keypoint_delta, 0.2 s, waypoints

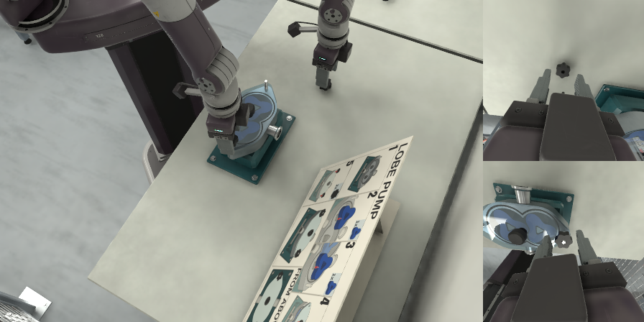R -87 807 483, 1 100 0, -20 0 -98, 49. L 144 887 704, 0 100 0, -47 0 -88, 49. Base. Camera 943, -7 88 47, 100 8 0

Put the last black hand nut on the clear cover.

R500483500 B500500500
